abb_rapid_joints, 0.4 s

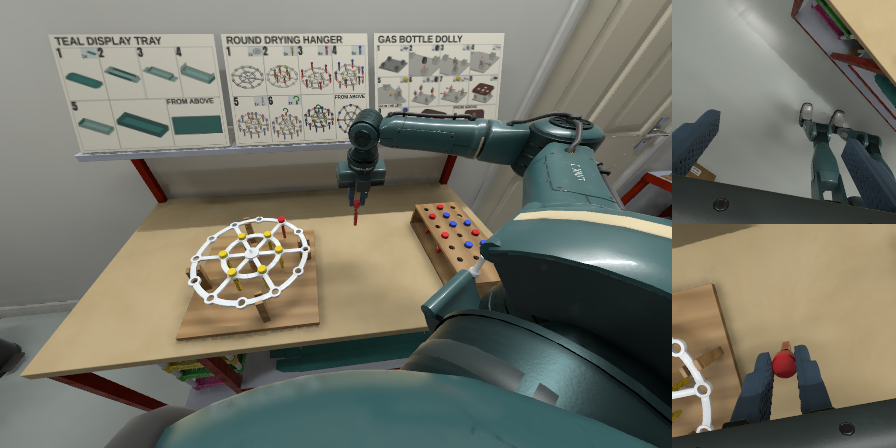R joints 99 73 -100 106 81 -83 64, 459 -400 1045, 18 -11 -98, -51 -86 0, 20. L joints -23 117 28 103 114 -88 24, 406 398 1162, 0 0 -100, 0 -100 0, 110. Torso joints 470. Base. Head -37 42. Camera 96 -51 1405, 59 -45 -67, -61 -79 0
T_ROB_R: MoveAbsJ [98.8,73.2,-99.8,105.8,81.1,-82.9,64.0], vmax, fine, tool0;
T_ROB_R: g_MoveTo 20.5;
T_ROB_L: MoveAbsJ [-23.0,116.6,28.5,102.5,114.3,-87.6,23.8], vmax, fine, tool0;
T_ROB_L: g_MoveTo 110.0;
Set_torso [470.4];
Set_base [0.0,0.0,0.0];
Set_head [-37.4,41.7];

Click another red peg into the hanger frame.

T_ROB_R: MoveAbsJ [99.6,58.7,-101.5,107.3,81.9,-83.2,79.8], vmax, fine, tool0;
T_ROB_R: g_MoveTo 0.4;
T_ROB_L: MoveAbsJ [-23.0,116.6,28.5,102.5,114.4,-87.7,23.8], vmax, fine, tool0;
Set_base [0.1,0.1,0.0];
